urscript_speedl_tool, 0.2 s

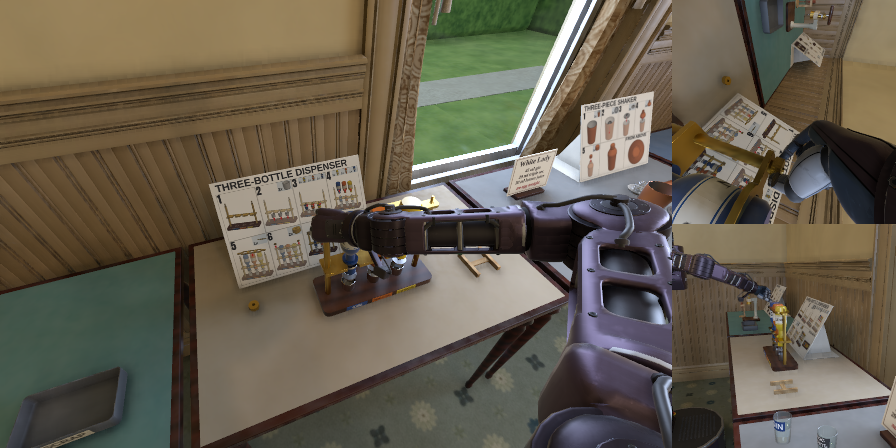R -20 435 455, -5 57 82, -100 0 -7, 8, tips 14 27 103, 13 58 105, 6 36 54, -8 35 49, -18 33 45. Base. Head -23 43. Camera 708, 0 68 73, 100 0 0

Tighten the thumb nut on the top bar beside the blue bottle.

speedl(in_tool([0.000, -0.001, -0.001, 0.40, 0.01, 0.28]), a=5)
rq_move(255)
set_thumb([0.000, 0.000, 0.000])
set_index([0.000, 0.000, 0.000])
set_middle([0.000, 0.005, -0.004])
set_ring([0.000, 0.000, 0.000])
set_little([-0.002, 0.005, -0.005])
set_base([0.000, 0.000, 0.00])
set_head([0.00, 0.00])
